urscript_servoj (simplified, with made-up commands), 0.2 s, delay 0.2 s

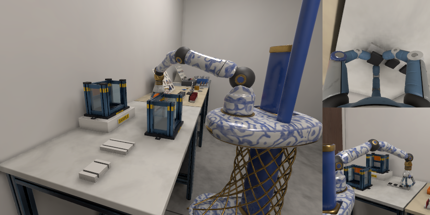R joints 43 66 -39 59 39 66 -139, 361 -532 26, 0 0 -100, 50 87 0, 31, tips 0 -23 131, 21 12 131, -21 12 131. Torso joints 593. Base. Camera 603 699 355, -20 -94 -28, -98 20 1
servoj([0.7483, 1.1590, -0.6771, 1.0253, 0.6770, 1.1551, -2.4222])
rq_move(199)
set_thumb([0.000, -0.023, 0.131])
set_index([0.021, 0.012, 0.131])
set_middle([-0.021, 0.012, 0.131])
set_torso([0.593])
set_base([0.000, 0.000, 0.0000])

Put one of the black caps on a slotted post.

servoj([0.6559, 1.0221, -0.7047, 1.1817, 0.6469, 1.1552, -2.4192])
rq_move(225)
set_thumb([0.000, -0.010, 0.124])
set_index([0.003, 0.002, 0.119])
set_middle([-0.003, 0.002, 0.119])
set_base([0.000, 0.000, -0.0001])
